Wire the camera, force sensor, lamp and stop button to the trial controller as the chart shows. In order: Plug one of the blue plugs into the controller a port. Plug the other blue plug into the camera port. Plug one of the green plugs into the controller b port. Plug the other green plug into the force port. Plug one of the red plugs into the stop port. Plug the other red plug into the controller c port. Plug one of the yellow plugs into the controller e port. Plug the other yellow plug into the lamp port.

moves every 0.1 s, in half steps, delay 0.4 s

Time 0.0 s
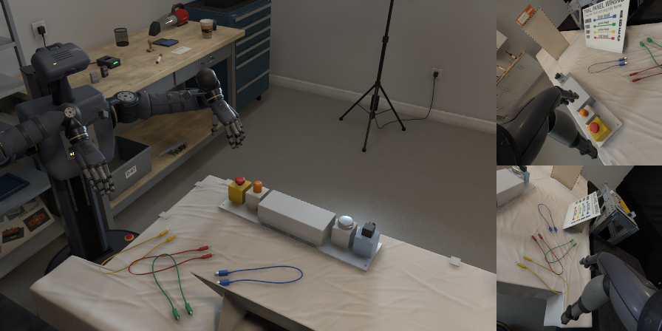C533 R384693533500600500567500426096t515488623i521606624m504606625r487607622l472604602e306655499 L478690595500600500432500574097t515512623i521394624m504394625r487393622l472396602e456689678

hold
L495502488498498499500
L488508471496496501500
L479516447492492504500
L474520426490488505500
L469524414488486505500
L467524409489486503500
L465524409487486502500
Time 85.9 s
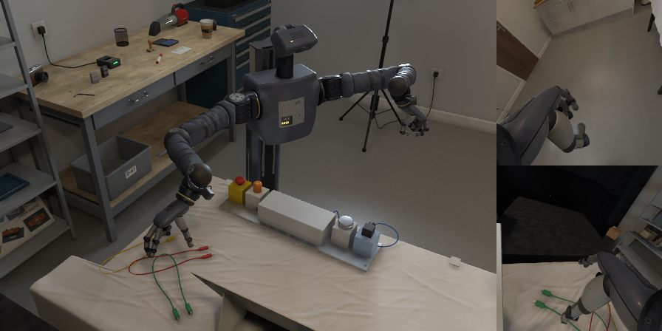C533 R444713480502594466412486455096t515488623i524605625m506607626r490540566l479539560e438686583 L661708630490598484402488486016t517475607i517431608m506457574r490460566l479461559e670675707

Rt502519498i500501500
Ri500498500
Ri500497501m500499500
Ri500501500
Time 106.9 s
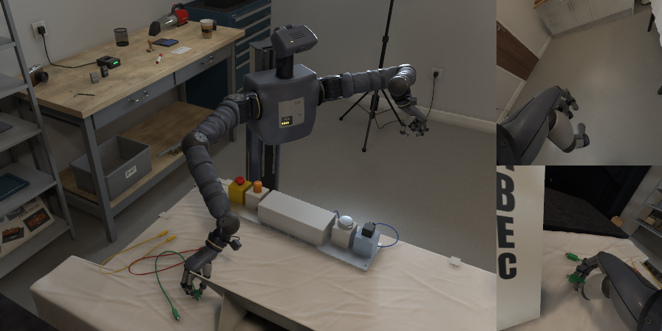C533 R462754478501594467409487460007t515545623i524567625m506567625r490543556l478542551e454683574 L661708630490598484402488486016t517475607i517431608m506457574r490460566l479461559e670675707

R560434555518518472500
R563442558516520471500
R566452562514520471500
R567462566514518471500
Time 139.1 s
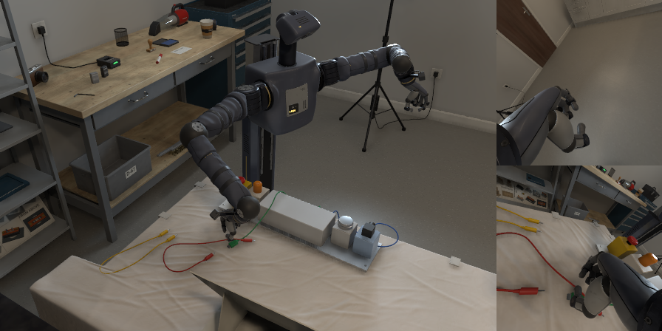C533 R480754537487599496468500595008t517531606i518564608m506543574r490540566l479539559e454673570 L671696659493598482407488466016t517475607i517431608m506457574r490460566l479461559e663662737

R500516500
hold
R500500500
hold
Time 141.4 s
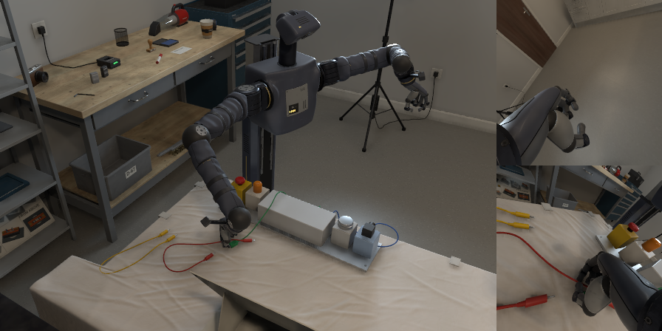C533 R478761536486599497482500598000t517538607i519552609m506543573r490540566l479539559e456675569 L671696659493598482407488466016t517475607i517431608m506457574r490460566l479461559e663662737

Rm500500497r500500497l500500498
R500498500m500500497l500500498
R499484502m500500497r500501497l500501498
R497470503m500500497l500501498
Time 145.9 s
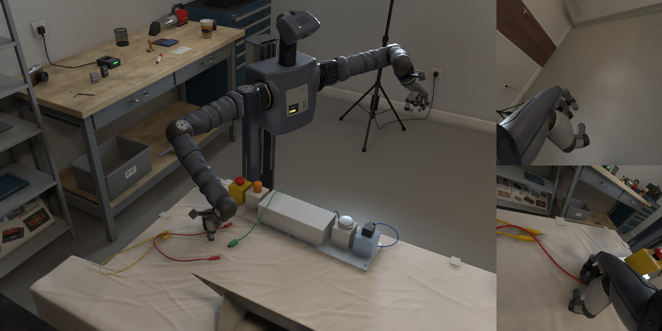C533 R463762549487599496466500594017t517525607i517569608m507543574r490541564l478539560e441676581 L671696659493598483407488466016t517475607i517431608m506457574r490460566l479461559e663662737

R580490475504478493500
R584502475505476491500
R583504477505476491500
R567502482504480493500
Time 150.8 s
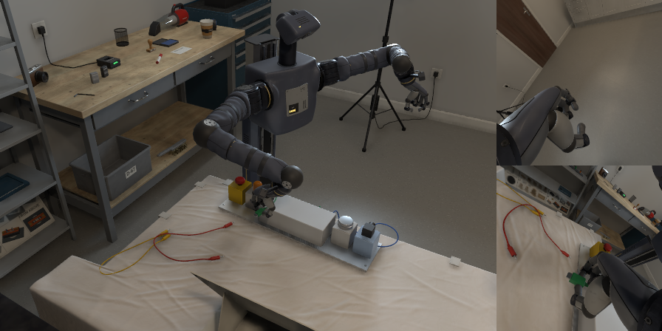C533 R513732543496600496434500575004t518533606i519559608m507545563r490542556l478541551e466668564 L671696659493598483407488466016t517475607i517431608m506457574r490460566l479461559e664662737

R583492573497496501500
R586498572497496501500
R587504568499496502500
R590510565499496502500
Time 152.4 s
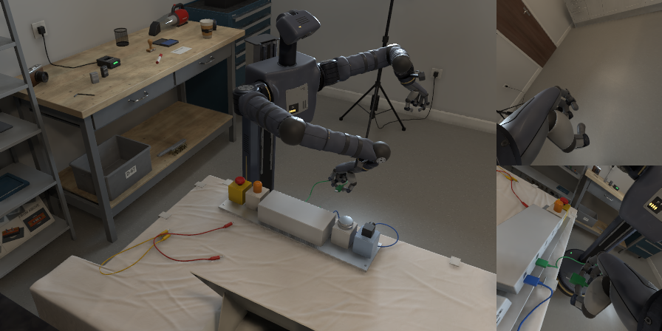C533 R586737579491599490425499567004t518533606i519559608m507545563r490542556l478541551e536667567 L671696659493598483407488466016t517475607i517431608m506457574r490460566l479461559e663662737

R535528484498496499500
R530522485
R527518488
R523516488e528528530
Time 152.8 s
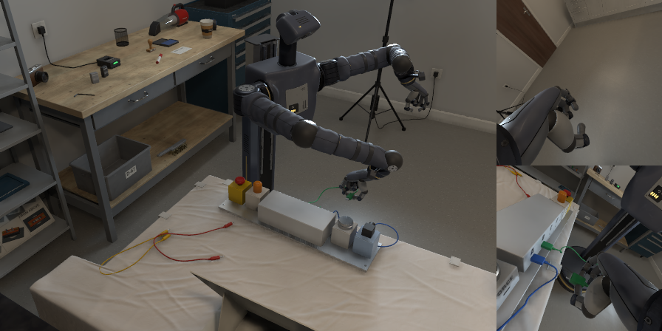C533 R595743575490599490425499566004t518533606i519559608m507545563r490542556l478541551e547673574 L671696659493598483407488466016t517475607i517431608m506457574r490460566l479461559e664662737

R515514492497498501500e521528526
R510508495e513522519
R505502497
hold
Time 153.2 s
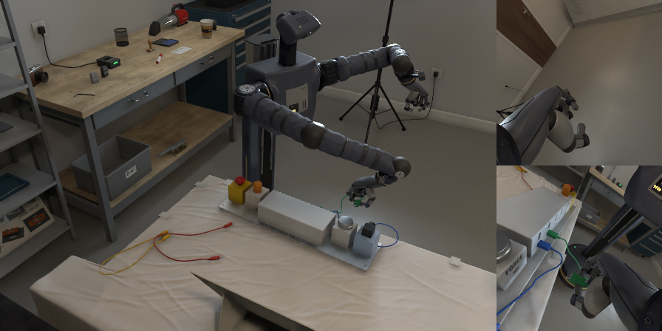C533 R602748572490599489424499565004t518533606i519559608m507545563r490542556l478541551e556679581 L671696659493598483407488466016t517475607i517431608m506457574r490460566l479461559e664662737

R500500500
hold
hold
R500500500
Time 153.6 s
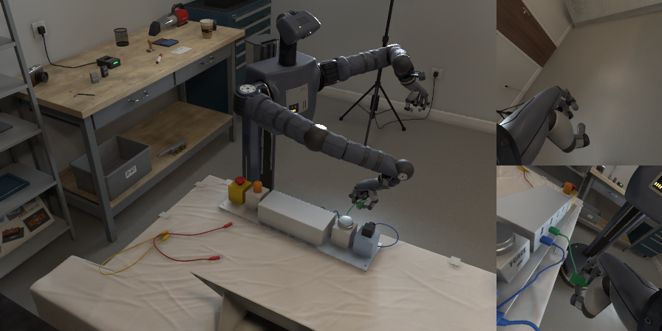C533 R603750571489599488423499564004t518533606i519559608m507545563r490542556l478541551e559684585 L671696659493598482407488466016t517475607i517431608m506457574r490460566l479461559e663662737

hold
hold
hold
hold
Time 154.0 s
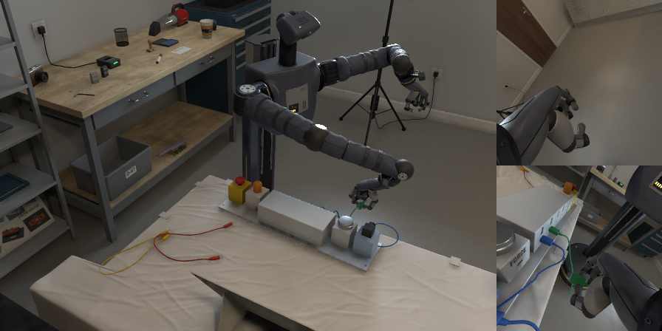C533 R604750571489599488423500564004t518533606i519559608m507545563r490542556l478541551e559684586 L671696659493598482407488466016t517475607i517431608m506457574r490460566l479461559e663662737

hold
hold
hold
hold
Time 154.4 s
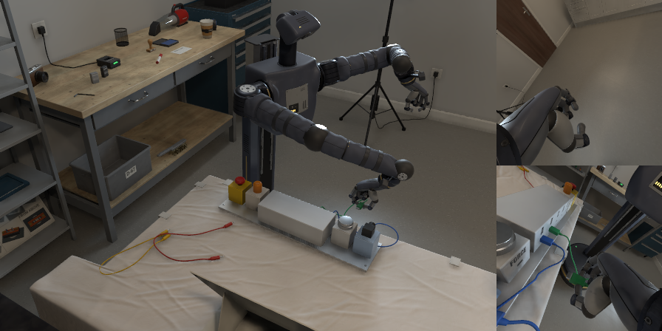C533 R604750571489599488423500564004t518533606i519559608m507545563r490542556l478541551e559684586 L671696659493598482407488466016t517475607i517431608m506457574r490460566l479461559e663662737

hold
hold
hold
hold
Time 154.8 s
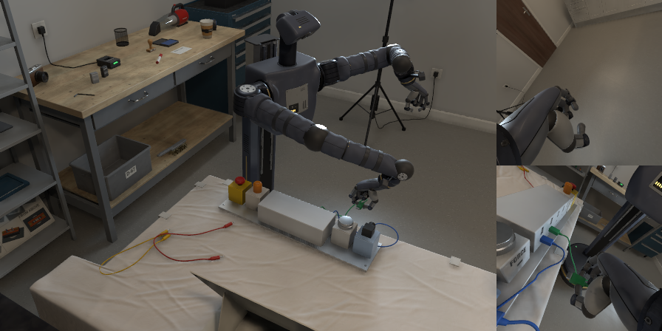C533 R604750571489599488423500564004t518533606i519559608m507545563r490542556l478541551e559684586 L671696659493598482407488466016t517475607i517431608m506457574r490460566l479461559e663662737

hold
hold
hold
hold
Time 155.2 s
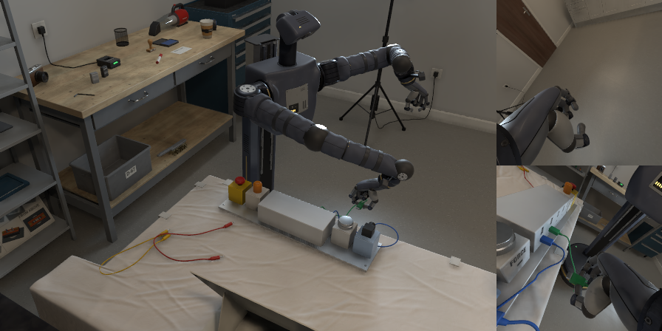C533 R604750571489599488423500564004t518533606i519559608m507545563r490542556l478541551e559684586 L671696659493598482407488466016t517475607i517431608m506457574r490460566l479461559e663662737

hold
hold
hold
hold
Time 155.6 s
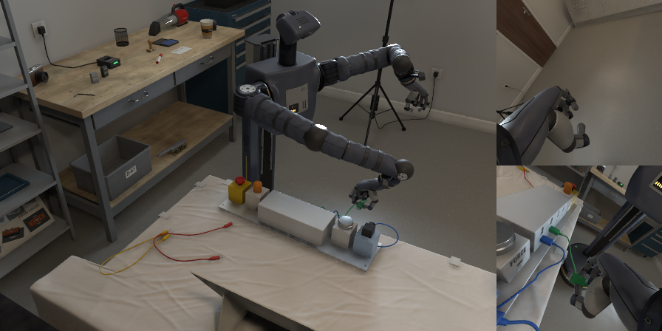C533 R604750571489599488423500564004t518533606i519559608m507545563r490542556l478541551e559684586 L671696659493598482407488466016t517475607i517431608m506457574r490460566l479461559e663662737

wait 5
R492500487
R482500471501498498500e485506482
R473498455501494498500
R467500447502494501500
R471500453502494501500
R478500463500496500500t502517491i504481487r500501500
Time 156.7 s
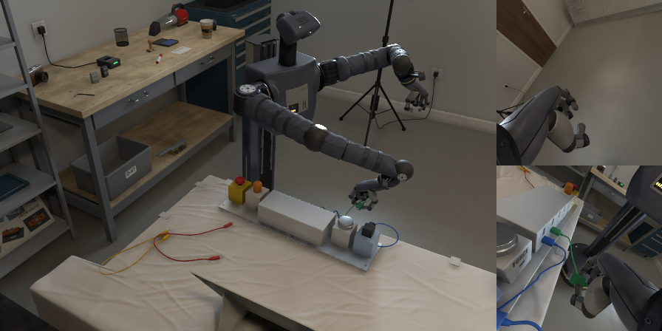C533 R603750569489599488423500564004t518533606i519559608m507545563r490542556l478541551e559684585 L671696659493598482407487466016t517475607i517431608m506457574r490460566l479461559e663662737

R479502468
R479508468
R485516476
R490522484
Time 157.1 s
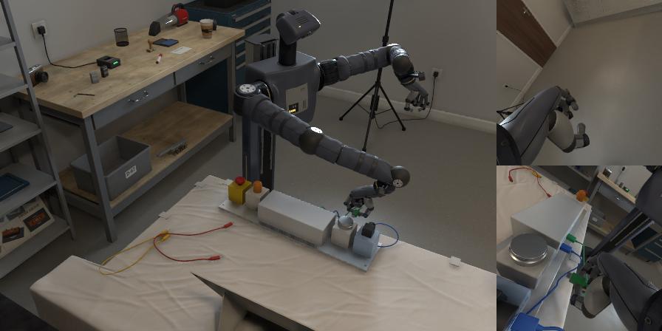C533 R597750559491599489420499560004t518533606i519559608m507545563r490542556l478541551e555684581 L671696659493598483407488466016t517475607i517431608m506457574r490460566l479461559e663662737

R494520492
R496514494
R496508494
R494504492
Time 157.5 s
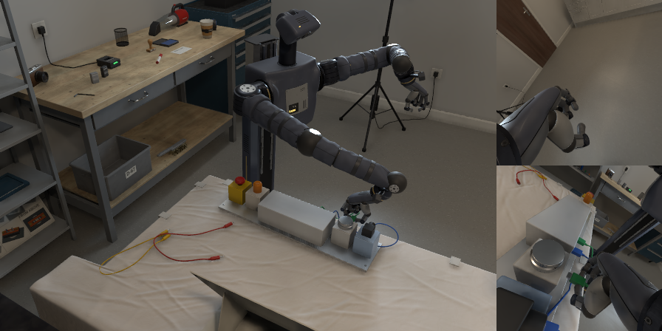C533 R593752554491599488420500560004t518533606i518559608m507545563r490543556l478541551e553685580 L671696659493598483407488466016t517475607i517431608m506457574r490460566l479461559e663662737

R494500492
R494498492
R494498492
R493500489
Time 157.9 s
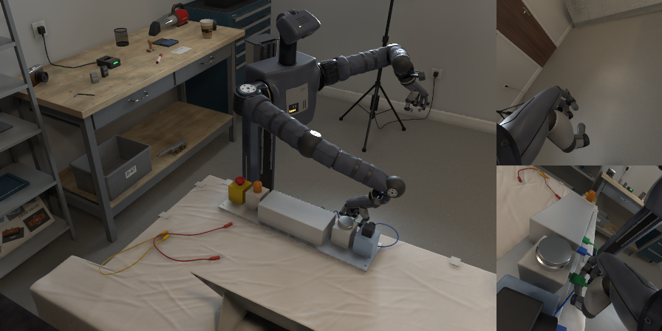C533 R592755552491599488420500560004t518533606i518559608m507545563r490543556l478541551e553687580 L671696659493598482407488466016t517475607i517431608m506457574r490460566l479461559e663662737

hold
hold
R492500491
hold
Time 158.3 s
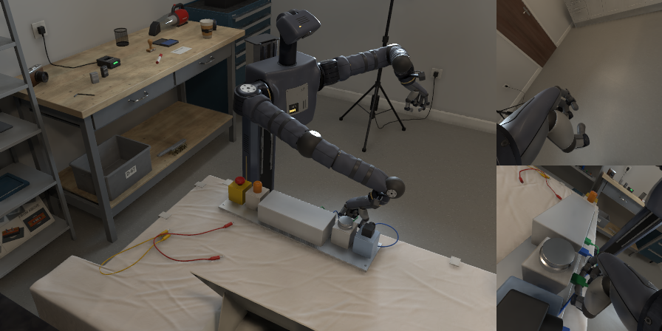C533 R591755551491599488420500560004t518533606i518559608m507545563r490543556l478541551e553687580 L671696660493598482407487466016t517475607i517431608m506457574r490460566l479461559e663662737

hold
R499500497
R501500503
R503498505
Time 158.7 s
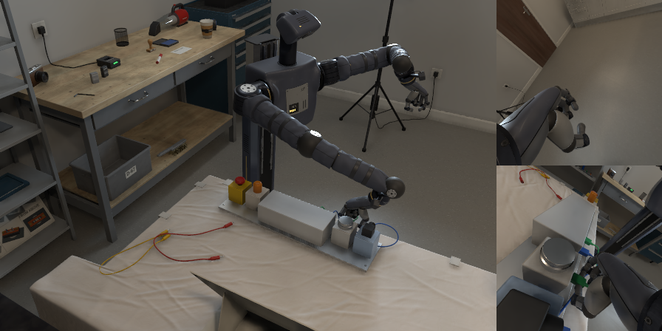C533 R591755551491599488420500560004t517533606i518559608m507545563r490543556l478541551e553687580 L671696660493598482407487466016t517475607i517431608m506457574r490460566l479461559e663662737

R505496504
hold
R504500501500498500500
L499500502
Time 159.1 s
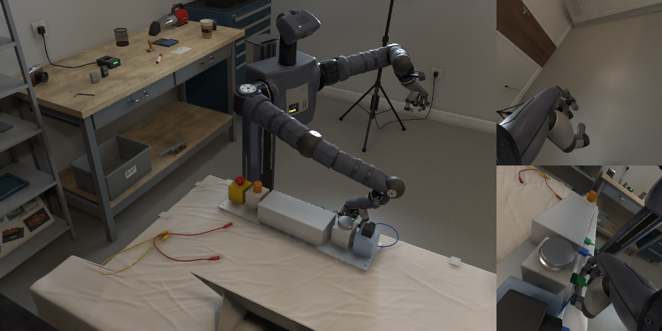C533 R591755551490599488420500560004t518533606i518559608m507545563r490543556l478541551e553687580 L671696659493598482407488466016t517475607i517431608m506457574r490460566l479461559e663662737

R500500500
hold
hold
R498500499 L501500498
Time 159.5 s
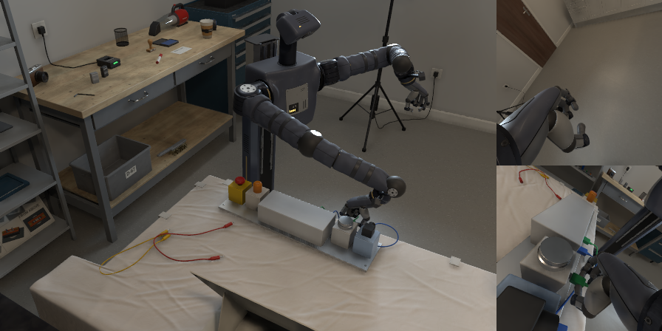C533 R592755552491599488420500560004t518533606i518559608m507545563r490543556l478541551e554687581 L671696659493598482407488466016t517475607i517431608m506457574r490460566l479461559e664662736

hold
R498500499499500502500
R497500501496494507500
R497502503492490510500
R496502501
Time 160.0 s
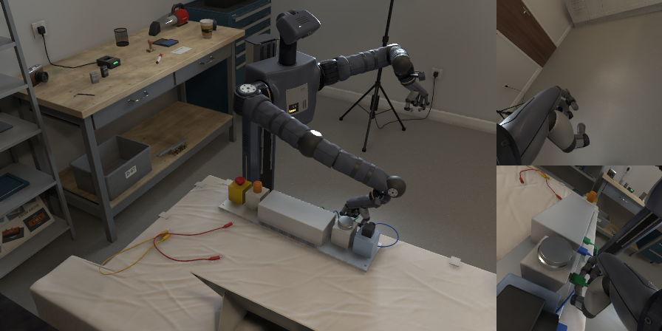C533 R592755552491599488420500560004t518533606i518559608m507545563r490543556l478541551e554687581 L671696659493598482407488466016t517475607i517431608m506457574r490460566l479461559e663662737

R495500496
R494500492 L498498499
R494500492
R492500491
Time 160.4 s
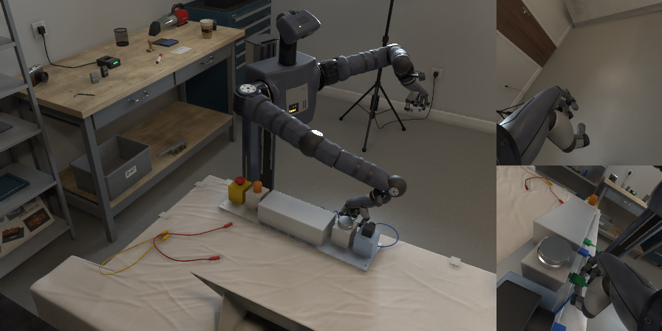C533 R592755552487598485418498557004t518533606i518559608m507545563r490543556l478541551e555688582 L671696659493598482407488466016t517475607i517431608m506457574r490460566l479461559e663662737

R493498489
hold
R494500492
hold
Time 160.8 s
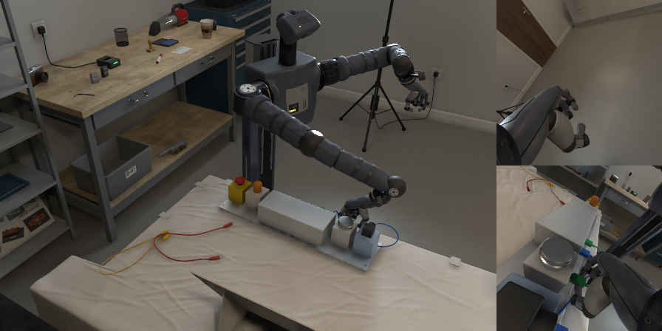C533 R591755551486598484417498556004t518533606i518559608m507545563r490543556l478541551e555688582 L671696660493598482407487466016t517475607i517431608m506457574r490460566l479461559e663662737

hold
hold
hold
R492500487500504500500
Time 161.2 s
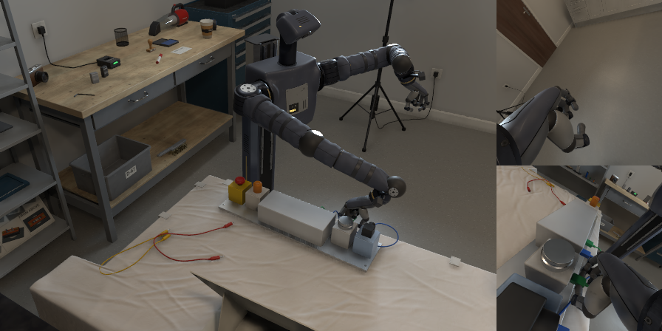C533 R591755551486598484417498556004t517533606i518559608m507545563r490543556l478541551e555688582 L671696660493598482407487466016t517475607i517431608m506457574r490460566l479461559e663662737

R488500479500508500500
R483500474499510502500
R481498468499510502500
R485498474e505508510
R487498477498504499500t505517491i504480488e492500493
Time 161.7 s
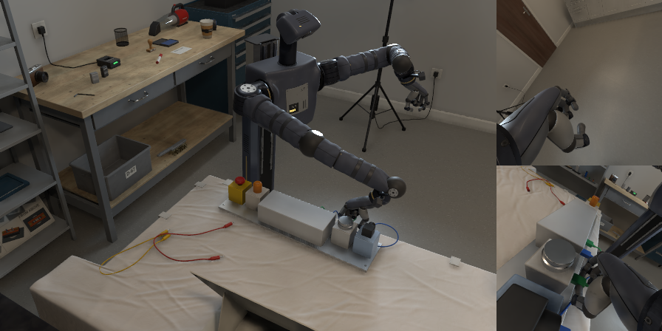C533 R590755550486598484418498557004t516533606i518559608m507545563r490543556l478541551e555688582 L671696660493598482407487466016t517475607i517431608m506457574r490460566l479461559e663662737

Re490496491
hold
hold
R492498487498494499500
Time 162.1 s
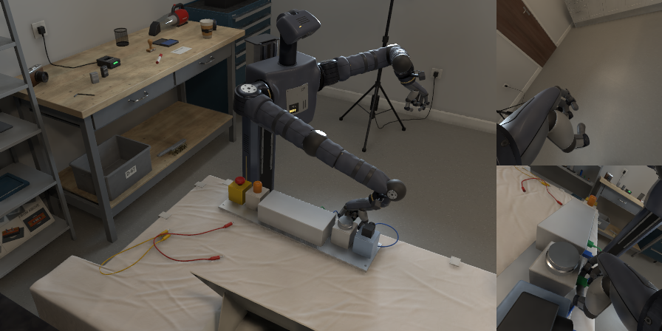C533 R589755549485598485421497561004t514534605i518560608m507545563r490543556l478541551e559691587 L671696660493598482407487466016t517475607i517431608m506457574r490460566l479461559e663662737

R496500494500486500500
R498500499501484498500
R499500504501484498500
R499498504
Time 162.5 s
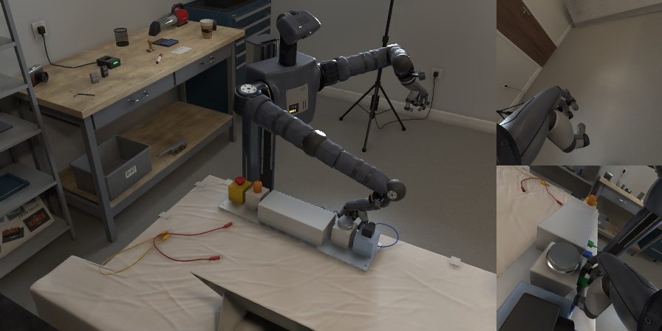C533 R589755548485598485421497561004t513534605i518560608m507545563r490543556l478541551e558690586 L671696660493598482407487466016t517475607i517431608m506457574r490460566l479461559e663662737

R499500502502496501500 L499500502
hold
hold
hold
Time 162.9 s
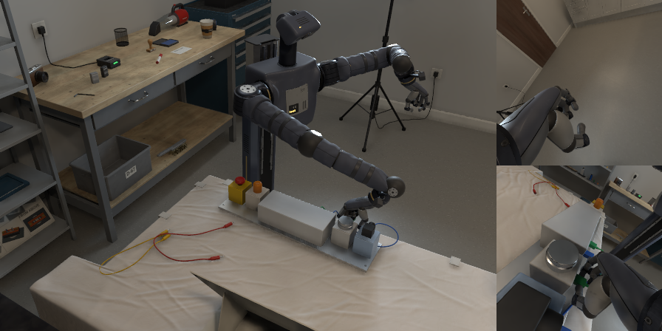C533 R590755549487598483414498552004t517533606i519559608m507545563r490543556l478541551e554687581 L671696659493598482407487466016t517475607i517431608m506457574r490460566l479461559e664662736

Rt501514493i502485491
Rt501505498i501494498
Rt500499500i499500500
Rt499498500i497501500
R498500499t500496501i499502499 L499500497
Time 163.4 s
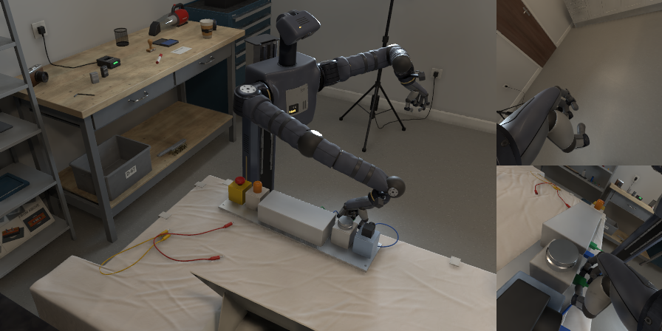C533 R590755549487598483414497551004t517533606i519559608m507545563r490543556l478541551e554687581 L671696659493598482407488466016t517475607i517431608m506457574r490460566l479461559e663662737

Rt500496500i500503499
Rt500492501i499509499m500499505r500498503l500500503
Ri499507499m500499506r500499503l500499503
Rt500498500m500500506r500498507l501498506
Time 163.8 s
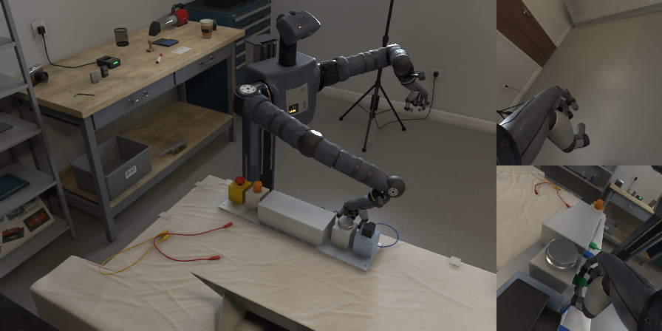C533 R590755549487598483414497551006t517532606i519561609m507545563r490543556l478541551e554687581 L671696660493598482407488466016t517475607i517431608m506457574r490460566l479461559e663662737

Ri499500500m500500506r500500504l500499504
R502496501m500499505r500499503l500500503
R503480503m500499504r500500502l500500502
R507462511r500500502
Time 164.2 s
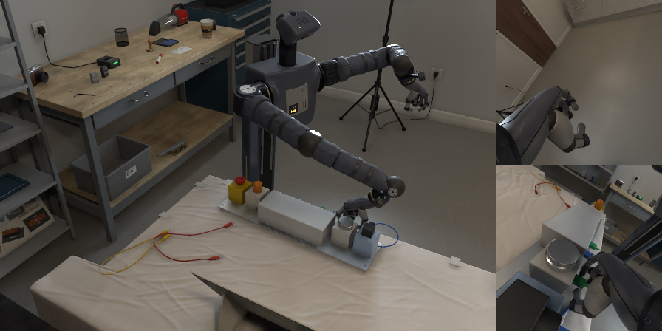C533 R590755549487598483414497551017t517524607i518568608m507544567r490542558l478541553e553687580 L671696659493598482407488466016t517475607i517431608m506457574r490460566l479461559e663662737

R518454529r500500502
R529454547r500500502l501500501
R531466548e515476511
R526478538r500499501e514478515
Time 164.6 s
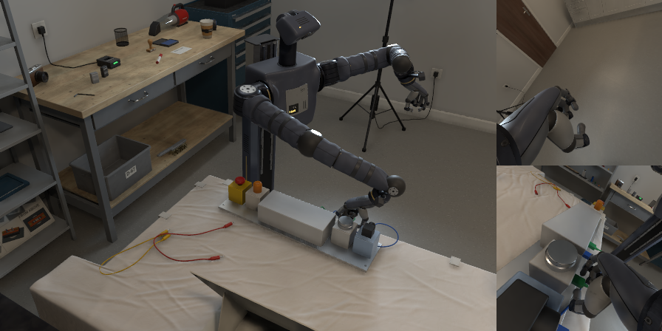C533 R590753550487598483414497551016t517525607i517569608m507543573r490541563l478540557e553686580 L671696659493598483407488466016t517475607i517431608m506457574r490460566l479461559e663662737

R515488524r500499501
R507492511
R503498505
hold
